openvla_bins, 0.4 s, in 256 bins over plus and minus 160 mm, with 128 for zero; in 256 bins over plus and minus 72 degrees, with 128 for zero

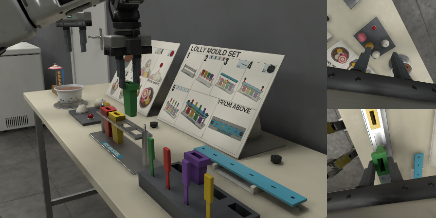R -88 -67 859, 1 96 26, 86 -14 49, 29. L -300 -209 1151, 1 96 28, -95 -7 30, 46. Base. Camera 374, -1 -96 -27

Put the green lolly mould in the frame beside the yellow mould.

116 138 147 128 128 128 3 128 128 128 128 128 128 107 128 128 128
